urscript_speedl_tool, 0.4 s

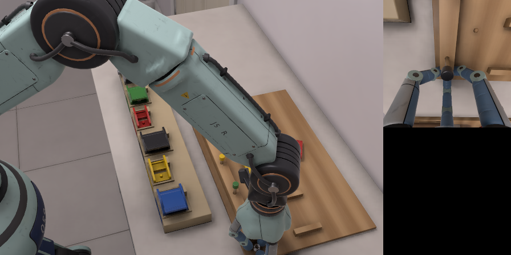R 127 771 413, 0 100 0, 98 0 -20, 15, tips 0 -15 146, 13 8 146, -13 8 146. Base. Camera 794, 0 73 69, 100 0 0

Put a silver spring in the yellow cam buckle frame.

speedl(in_tool([0.001, 0.000, 0.000, 0.00, 0.00, 0.00]), a=5)
rq_move(242)
set_thumb([0.000, 0.009, -0.003])
set_index([-0.011, -0.006, -0.006])
set_middle([0.011, -0.005, -0.006])
set_base([0.000, 0.000, 0.000])
